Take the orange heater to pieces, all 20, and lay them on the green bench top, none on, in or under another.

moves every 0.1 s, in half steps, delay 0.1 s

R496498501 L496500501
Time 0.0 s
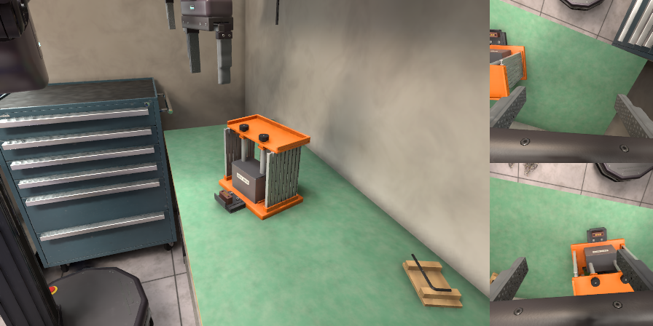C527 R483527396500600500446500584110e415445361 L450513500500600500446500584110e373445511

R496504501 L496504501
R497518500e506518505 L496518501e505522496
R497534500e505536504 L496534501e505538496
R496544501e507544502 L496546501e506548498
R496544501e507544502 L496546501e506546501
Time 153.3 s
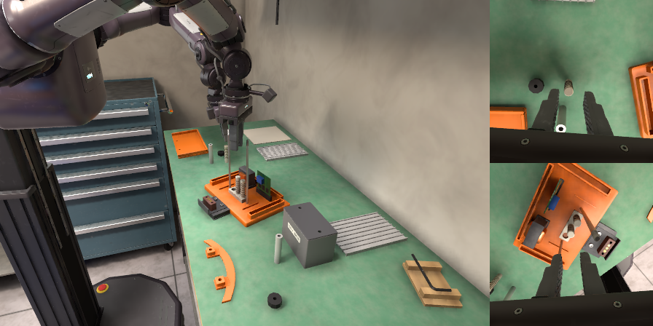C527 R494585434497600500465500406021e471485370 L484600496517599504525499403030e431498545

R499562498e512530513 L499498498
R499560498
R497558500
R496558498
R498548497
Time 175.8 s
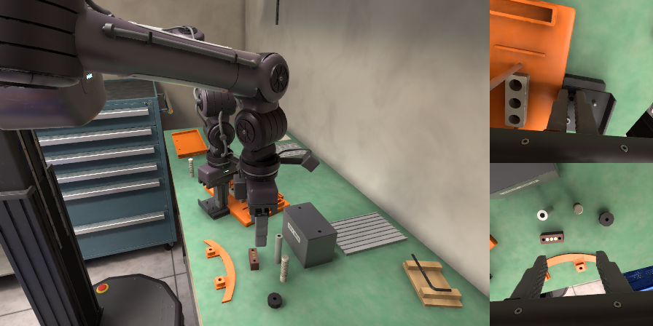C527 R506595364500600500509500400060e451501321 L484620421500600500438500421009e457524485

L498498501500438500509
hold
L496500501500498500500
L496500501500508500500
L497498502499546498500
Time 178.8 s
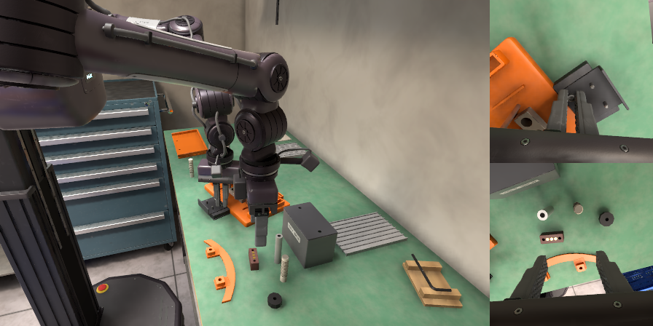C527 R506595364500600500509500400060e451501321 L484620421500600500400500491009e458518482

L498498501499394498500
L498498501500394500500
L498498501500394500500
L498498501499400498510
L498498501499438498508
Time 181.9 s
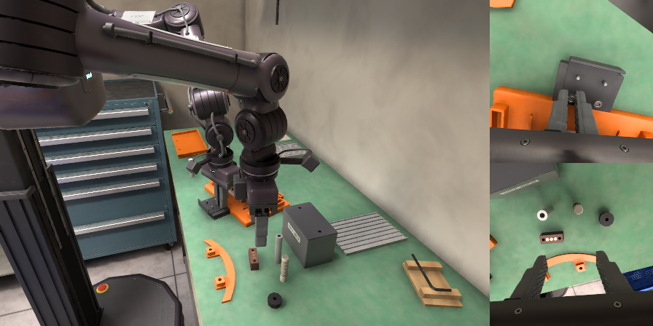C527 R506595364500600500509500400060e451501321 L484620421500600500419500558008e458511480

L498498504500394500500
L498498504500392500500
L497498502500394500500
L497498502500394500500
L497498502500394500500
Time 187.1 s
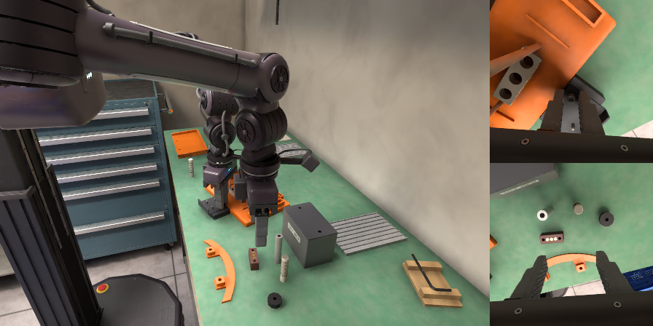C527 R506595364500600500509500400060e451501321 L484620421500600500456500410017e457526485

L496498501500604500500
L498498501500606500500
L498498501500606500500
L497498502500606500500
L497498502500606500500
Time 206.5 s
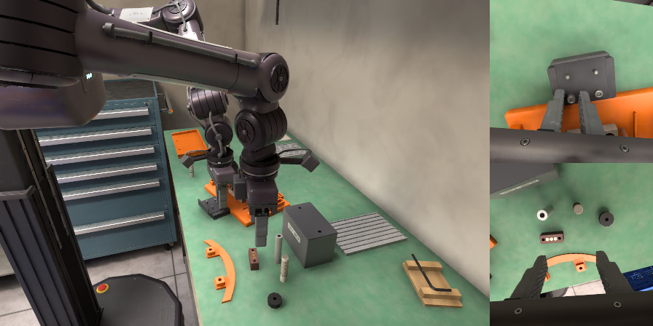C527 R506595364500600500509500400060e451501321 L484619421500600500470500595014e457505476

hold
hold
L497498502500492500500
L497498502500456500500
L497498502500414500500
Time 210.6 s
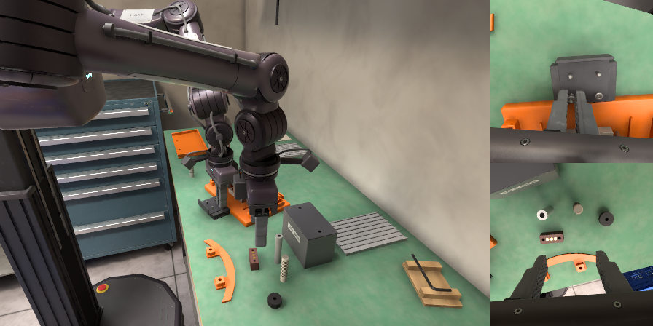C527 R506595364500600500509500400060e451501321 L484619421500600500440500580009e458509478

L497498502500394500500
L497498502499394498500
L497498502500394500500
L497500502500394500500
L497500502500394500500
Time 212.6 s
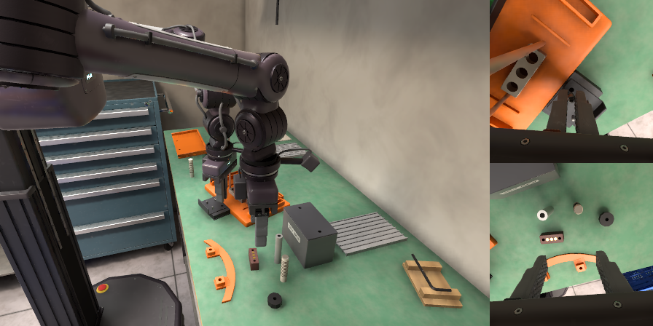C527 R506595364500600500509500400060e451501321 L484614422500600500462500407009e458520486

Re505500504 L487432517e504428515
R497496502500502500500 L478410531e499404528
R493484510500512500500e504492505 L472406556e489394548
R488472521500526500500 L467414577e478404568
R480468540499550498500 L468430598e470426584
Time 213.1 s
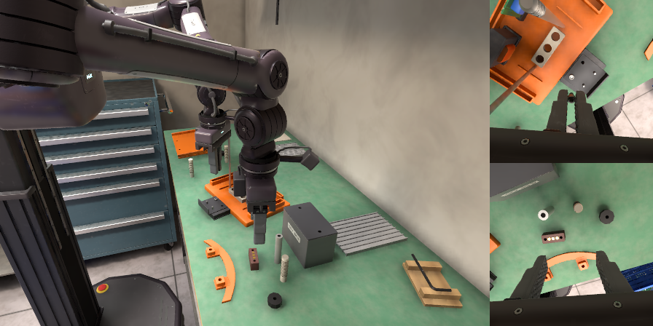C527 R505592366500600500499500400060e451500322 L479592433501600500462500407009e456495498

R473472557499574498500 L474448609501498502500e464452596
R471480569500590500500e522484526 L480468617e460474597
R470488570501596502500e527482533 L488486621501498502500e456488595
R470490570500596500500e529480536 L498500621e452498590
R468494571500596500500e530484537 L502512620e451506581
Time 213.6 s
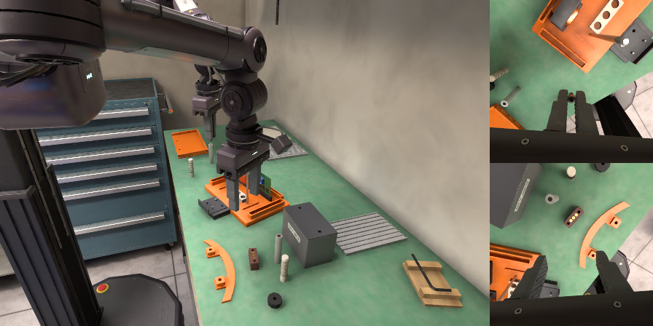C527 R498587384501600500426500432060e456496328 L475585464500600500464500407009e444488526

R468496571500598500500e529484543 L510524617500498500500e454512572
R465496571501598502500e532484546 L516534615e457522559
R468498571501598502500e532494546 L524544609e467534549
R468500571500598500500e531490552 L528554601
R468504571500596500500e530494555 L532566593
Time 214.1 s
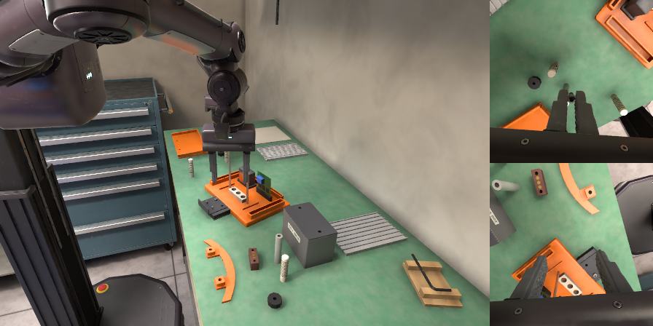C527 R490587403500600499402500518060e464492340 L481595495500600500464500407009e433494542

R468504568500596500500e529504553 L535576584502498499500
R468506568500598500500e527496560 L534584567
R468506568502596499500e524496562 L533586548e523554491
R469508563502590499500e523510558 L522572526e516556491
R473510555501580502460 L510550510
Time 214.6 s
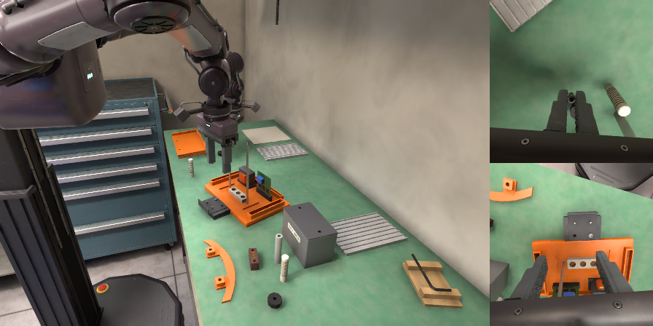C527 R482589423500600499453501588060e471492355 L490618512499600500465500406009e435507542

R481510539501556502460 L506530501
R488508521502534499460 L500518497500500500515
R493504508502516499500 L499508496
R496500501
R499500498500500500466
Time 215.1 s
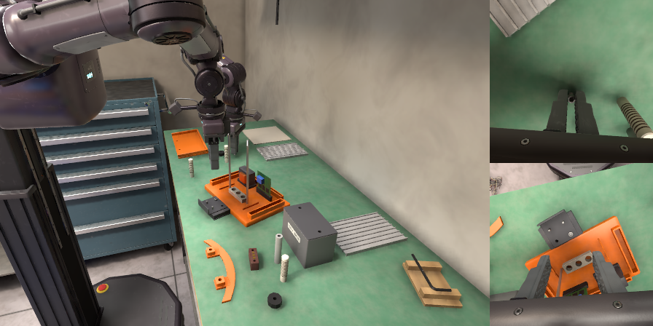C527 R479591429500600500482500598037e473496360 L491623512500600500465500406023e437510541

R499500498
hold
hold
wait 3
R499500496 L499498496
hold
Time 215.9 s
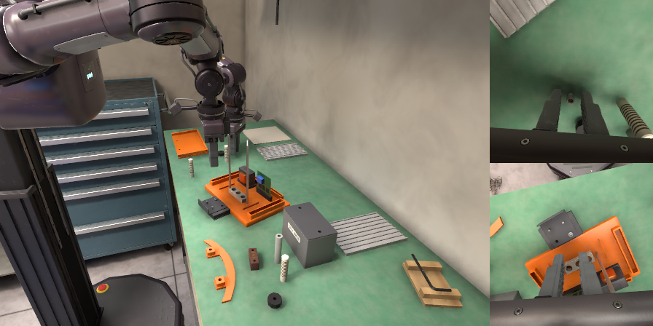C527 R479591429500600500481500598017e473496360 L491623512500600500465500406024e437510541

hold
R498498497
hold
R499502498 L497496500
R499518498500498500500 L499486498
R499540498500496500500 L499476498
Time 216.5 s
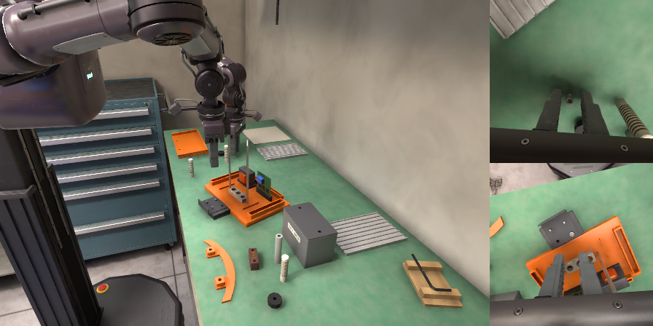C527 R480592428500600500481500598017e473497360 L491622512500600500465500406024e437510541

R499572498 L499460498
R498598497 L499450498
R496596498 L499458498
R499580498e505562506 L496472498e500494500
R499554498502500499500 Le500498500
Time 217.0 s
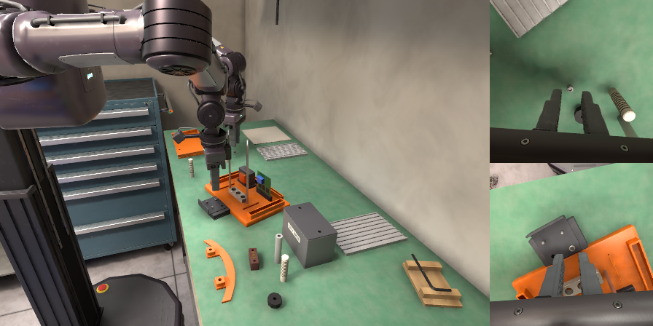C527 R480614428499600499480501598017e475511364 L491612511500600500465500406024e434505543

R498530497502500499483 L497496500
R496512498
hold
hold
hold
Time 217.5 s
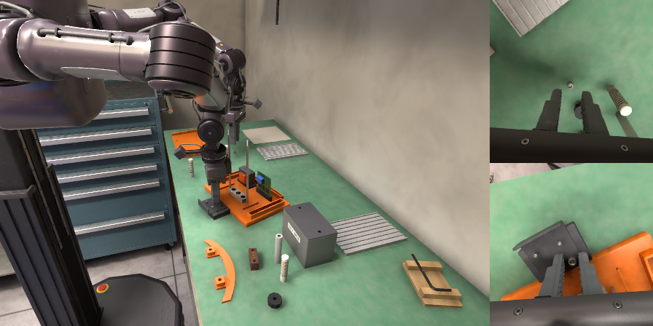C527 R479620428500600500480500598017e475515363 L491611512500600500465500406024e434505543

hold
R500498497500492500500
R500498497500450500500
R499498498500406500500e505472516
R499498498500386500500
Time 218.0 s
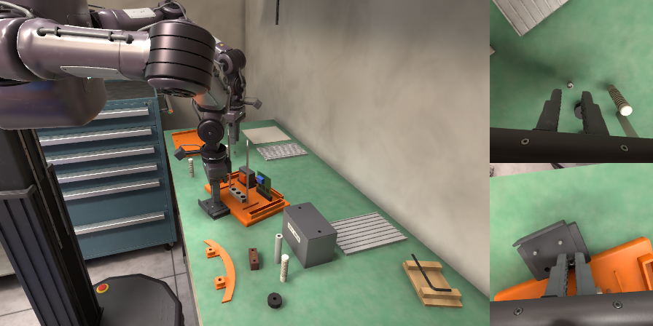C527 R479620428500600500455500589009e476512365 L491611512500600500465500406024e434505543

R499498498500382500500e502468523
R499498498500382500500
R499498498499382498500e501466524
R499498498500382497500
R498498497500384500500e500486513
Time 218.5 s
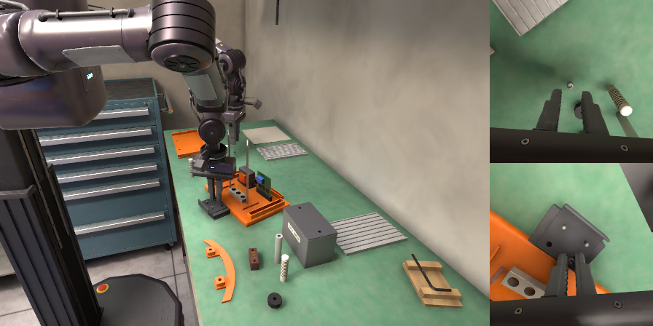C527 R479620428500600500400500498009e476503371 L491611511500600500465500406024e434505543

R498498497500384500500e500496503
R498498497500390500510e500498500
R498498497500432500509
R498498497500476500500
hold
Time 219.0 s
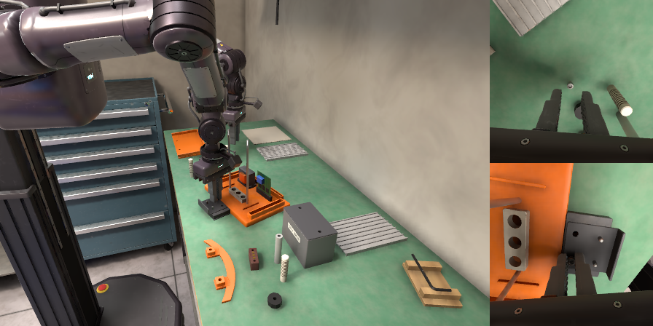C527 R479620428500600500436500423009e476502371 L491611512500600500465500406024e434505543

hold
R499498498
R500498500500510500500
R500498500500550500500
R499500498500594500500
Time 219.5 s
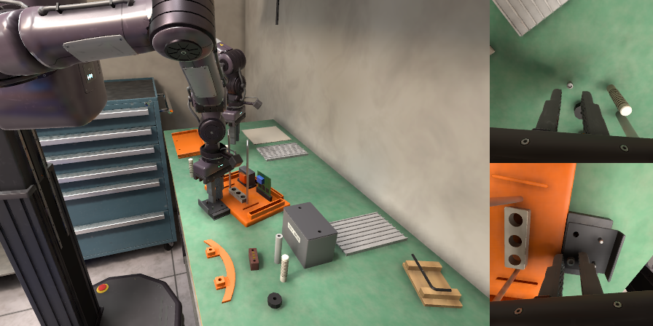C527 R480620428500600500431499428018e476504370 L491611512500600500465500406024e434505543

R498500497500614500500e501534484
R498500497500618500500
R499498498499618498500
R497500500500618500500e498534484
R497500500500616500500
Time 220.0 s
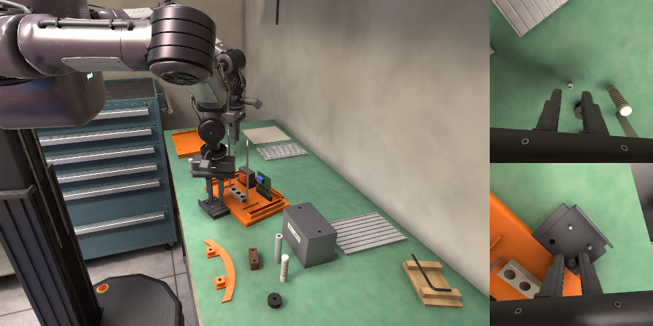C527 R480620428500600500404500527018e476513364 L491611511500600500465500406024e434505543

R499500498500616500500e497528490
R499498498500618500500
R499498498500610500482
R499500498500568500500
hold
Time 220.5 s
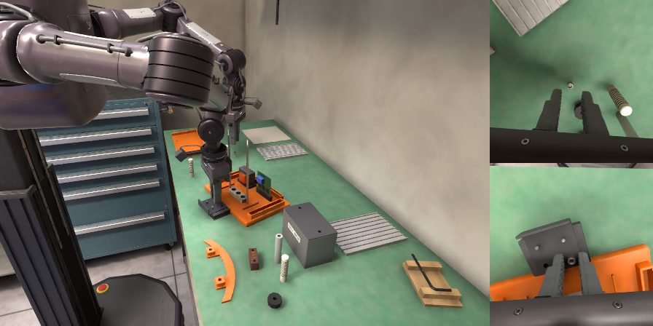C527 R480620428499600500475500597018e475520361 L491611511500600500465500406024e434505543

hold
R496498498500500500500
hold
R496498498500492500500
R496498498500450500500e504482512
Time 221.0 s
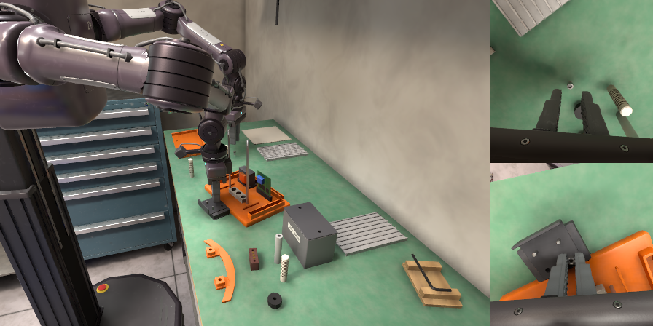C527 R480620428500600500477500597009e475520361 L491611512500600500465500406024e434505543

R496498498500406500500
R498498497500386500500
R498498497500382500500e505470521
R498498497500382500500
R498498497500382500500
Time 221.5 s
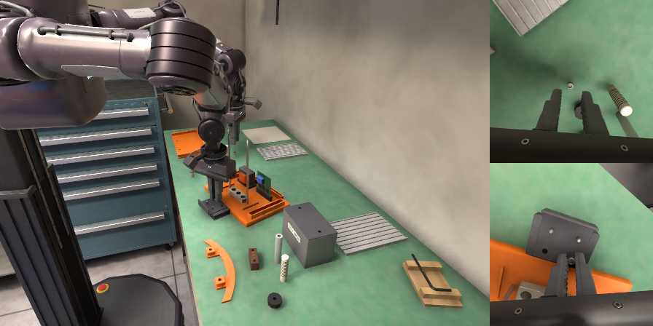C527 R480620428499600500405499532009e476512365 L491612512500600500465500406024e434505543

R498498497500382500500e502470523
R498498497499382498500
R498498497500382497500e500464527
R498498497500392500510
R499498496500432500508
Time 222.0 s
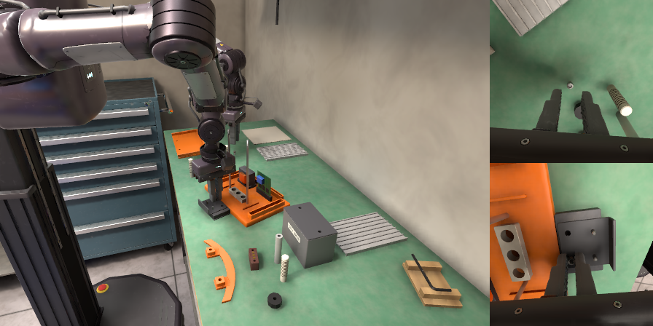C527 R479620428500600500429500430009e476503370 L491611512500600500465500406024e434505543

hold
hold
hold
hold
R498498501500508500500
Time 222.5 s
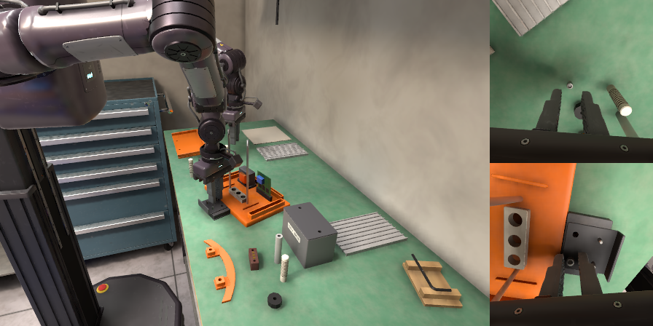C527 R479620428500600500436500423017e476503371 L491611511500600500465500406024e434505543

R498498501500550500500
R499500498500594500500e501528484
R498500497500614500500
R499500498500618500500e500534483
R499500498500618500500
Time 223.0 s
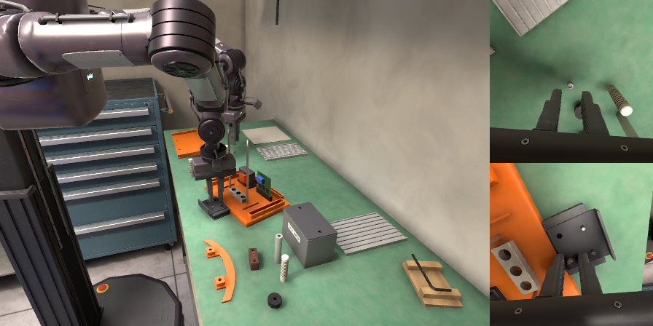C527 R479620428500600500400500494017e476509366 L491611511500600500465500406024e434505543

R499498498500616500500e498534484
R497498500500616500500
R497500500500618500500e497528490
R498500497500618500500
R499498498500610500483
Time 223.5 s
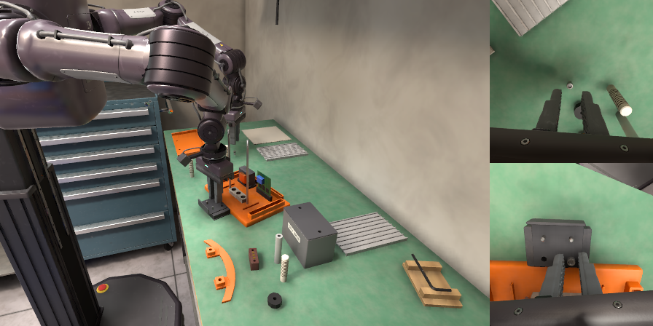C527 R479620428500600500451500587017e475518362 L491612512500600500465500406024e434505543

R499500498500568500500
hold
hold
R497498500500500500500
hold
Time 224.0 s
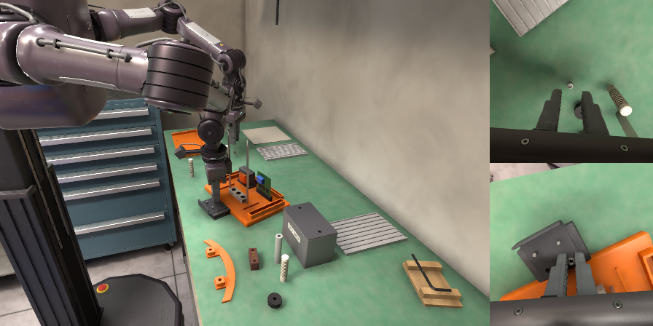C527 R480620428500600500479500598009e474521361 L491611512500600500465500406024e434505543

R497498500500492500500e502492506
R497498500500450500500e504482512
R497498500500406500500
R497498500500386500500e505472516
R498498497500382500500
